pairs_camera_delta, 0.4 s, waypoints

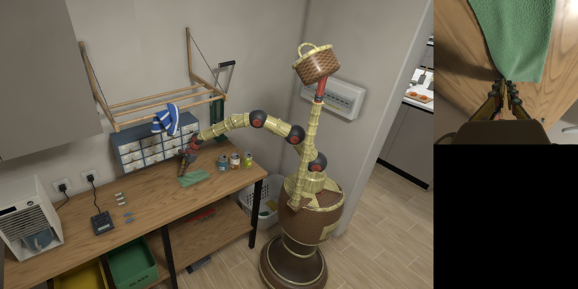R -234 197 1787, -41 84 35, 42 51 -75, 3. Camera 2130, 0 -82 -57

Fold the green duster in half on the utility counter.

position x=-1 y=-2 z=-1 grip=-3
